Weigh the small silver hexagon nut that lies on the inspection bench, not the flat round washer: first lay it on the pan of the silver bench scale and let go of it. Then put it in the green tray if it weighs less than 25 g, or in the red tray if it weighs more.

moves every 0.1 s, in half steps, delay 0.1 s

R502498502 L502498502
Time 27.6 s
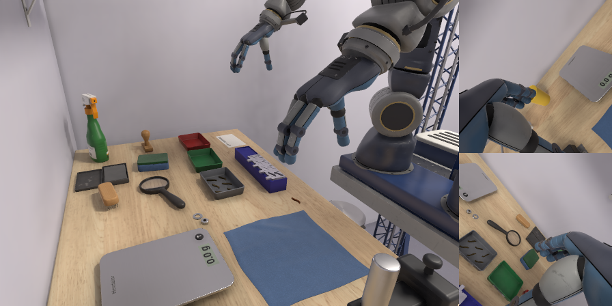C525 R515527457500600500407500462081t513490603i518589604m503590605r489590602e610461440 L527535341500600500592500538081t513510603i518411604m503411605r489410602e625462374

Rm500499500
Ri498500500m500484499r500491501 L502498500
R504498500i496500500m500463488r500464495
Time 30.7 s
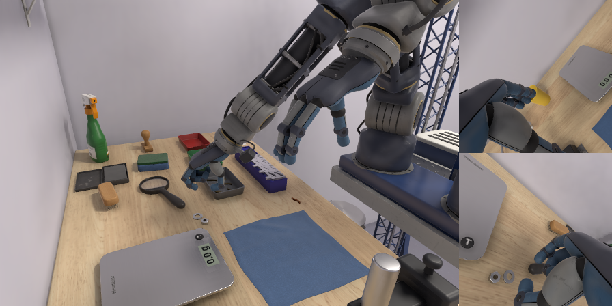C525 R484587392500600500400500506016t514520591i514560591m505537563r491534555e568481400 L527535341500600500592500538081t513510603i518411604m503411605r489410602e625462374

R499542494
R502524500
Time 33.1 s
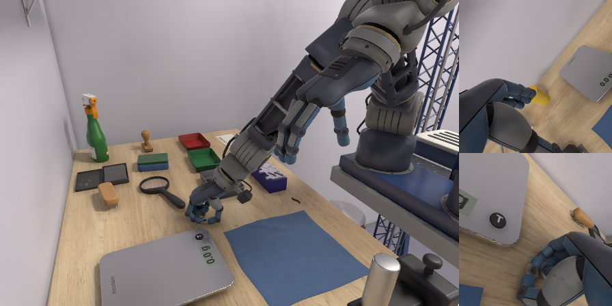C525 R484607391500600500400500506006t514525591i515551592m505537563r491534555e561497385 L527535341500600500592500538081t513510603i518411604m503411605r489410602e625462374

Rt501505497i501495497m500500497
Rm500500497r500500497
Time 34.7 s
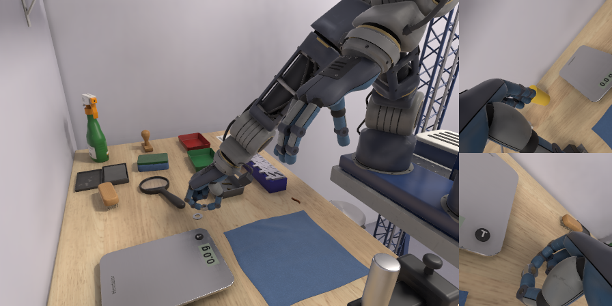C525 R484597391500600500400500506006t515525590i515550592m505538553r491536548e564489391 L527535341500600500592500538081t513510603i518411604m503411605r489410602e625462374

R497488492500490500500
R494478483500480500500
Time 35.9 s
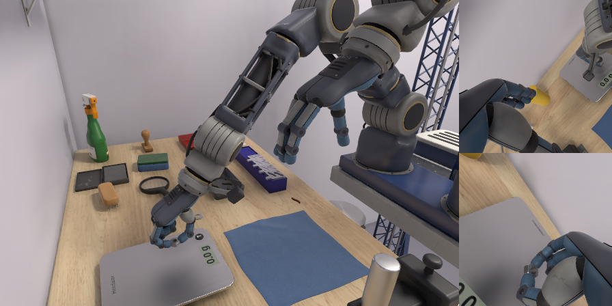C525 R472596358500600500413500450006t515525590i515550592m505538553r491536548e545495409 L527535341500600500592500538081t513510603i518411604m503411605r489410602e625462374

R499530494
R502520500498498500500
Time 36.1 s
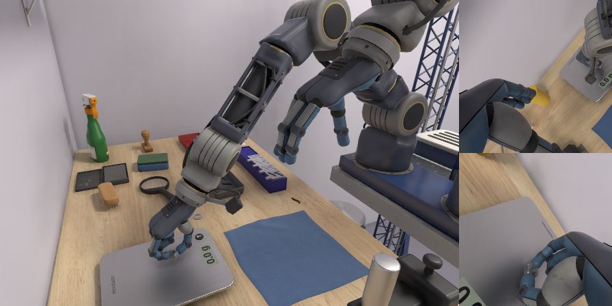C525 R472601357500600501415500447006t515525590i515550592m505538553r491536548e542499409 L527535341500600500592500538081t513510603i518411604m503411605r489410602e625462374

hold
R502502502
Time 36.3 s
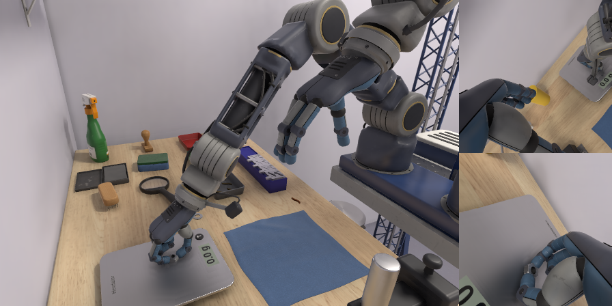C525 R472603357500600500415500447006t515525590i515550592m505538553r491536548e541500408 L527535341500600500592500538081t513510603i518411604m503411605r489410602e625462374

hold
hold
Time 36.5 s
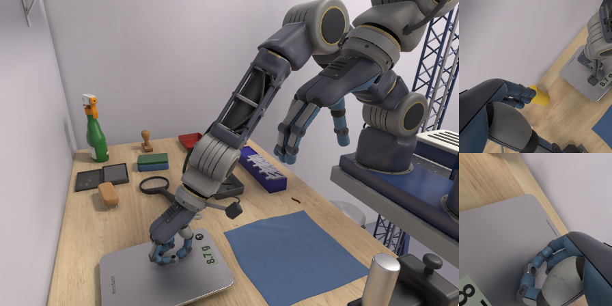C525 R472603357500600500415500447006t515525590i515550592m505538553r491536548e541500408 L527535341500600500592500538081t513510603i518411604m503411605r489410602e625462374

Rt500505498i501495497
Rt500502499i500498499
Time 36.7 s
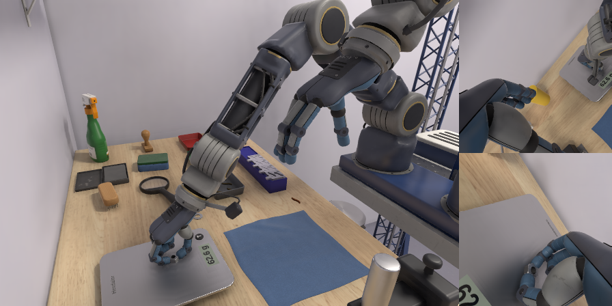C525 R472603357500600500415500447006t515525590i515550592m505538553r491536548e541501408 L527535341500600500592500538081t513510603i518411604m503411605r489410602e625462374

Rt500499500i500501500
Rt500496501i500503500
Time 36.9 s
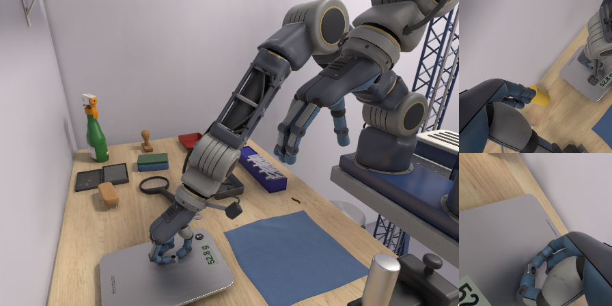C525 R472603357500600500415500447006t515525590i515550591m505538553r491536548e541501408 L527535341500600500592500538081t513510603i518411604m503411605r489410602e625462374

Rt500495500i500504500
hold
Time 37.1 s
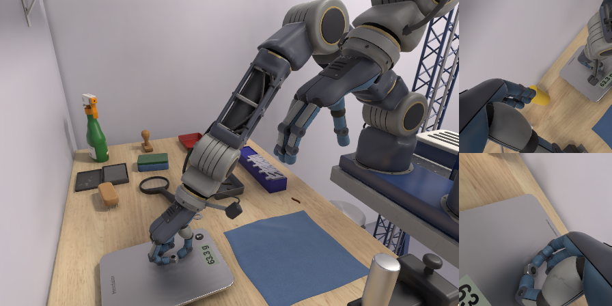C525 R472603357500600500415500447009t515523591i515552591m505538553r491536548e541501408 L527535341500600500592500538081t513510603i518411604m503411605r489410602e625462374

hold
Rt500501500
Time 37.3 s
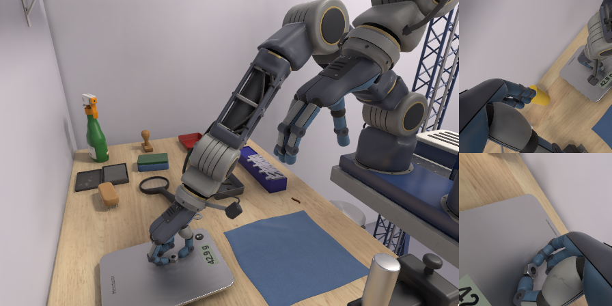C525 R472603357500600500415500447013t515520590i515554591m505538553r491536548e541501408 L527535341500600500592500538081t513510603i518411604m503411605r489410602e625462374

R502496500t500499500i499506500m500499502r500499502
R502490500t499499500i498507500m500499506r500499504
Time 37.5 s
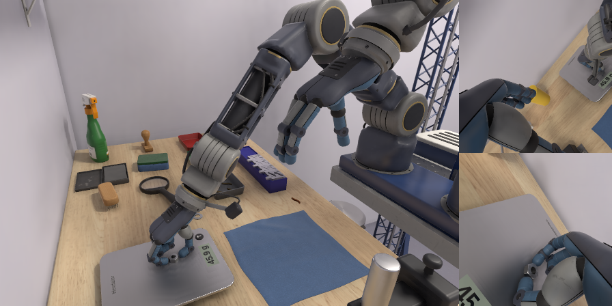C525 R472603357500600500415500447013t515521590i515554591m505538553r491536548e541501408 L527535341500600500592500538081t513510603i518411604m503411605r489410602e625462374

R502482502i499505500m500499506r500498505
R502470502i500501500m500500505r500499505
